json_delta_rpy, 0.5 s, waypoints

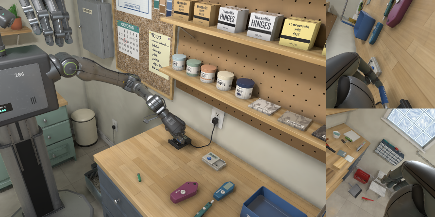R 676 54 783, 0 0 -100, 100 0 0, 114, tips 18 -13 147, 25 124 148, 5 125 149, -15 125 145, -33 123 122. L 525 660 84, 2 45 -89, -100 4 0, 28, tips 18 -24 148, 18 -88 149, 7 -54 75, -12 -51 67, -26 -49 61. Camera 1284 -136 929, -64 57 -51, 65 76 3

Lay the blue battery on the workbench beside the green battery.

{"right": {"position": {"x": 0.3, "y": -0.2, "z": -0.2}, "rotation": {"roll": 0.1, "pitch": 0.0, "yaw": 0.0}}, "left": {"position": {"x": 86.9, "y": -193.6, "z": -13.6}, "rotation": {"roll": -7.7, "pitch": 0.5, "yaw": -14.0}, "grip": 0.12, "thumb": {"thumb_x": 0.9, "thumb_y": -13.5, "thumb_z": -2.2}, "index": {"index_x": 1.4, "index_y": 13.0, "index_z": -2.2}, "middle": {"middle_x": 0.0, "middle_y": 0.8, "middle_z": 0.7}, "ring": {"ring_x": -0.2, "ring_y": -0.3, "ring_z": -0.2}, "little": {"little_x": 0.5, "little_y": 0.0, "little_z": 0.0}}}
